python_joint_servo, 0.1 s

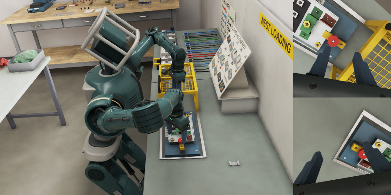R joints 127 41 -120 132 -71 69 34, 317 -138 171, 0 1 -100, -72 70 1, 77. L joints 121 66 -113 132 110 -87 -91, 303 236 180, -11 -4 -99, -43 90 1, 42. Torso joints 380. Base. Camera 381 -1114 986, -15 84 -52, 99 11 -11
right.servo_j([2.225, 0.707, -2.092, 2.302, -1.232, 1.204, 0.602])
right.gripper.move(0.077)
left.servo_j([2.117, 1.151, -1.973, 2.312, 1.919, -1.517, -1.596])
left.gripper.move(0.042)
torso.move(0.380)
base.move(0.000, 0.000, 0.000)

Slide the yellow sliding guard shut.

right.servo_j([2.301, 0.848, -2.129, 2.341, -1.205, 1.276, 0.503])
right.gripper.move(0.080)
left.servo_j([2.136, 1.189, -1.970, 2.285, 1.986, -1.564, -1.513])
left.gripper.move(0.047)
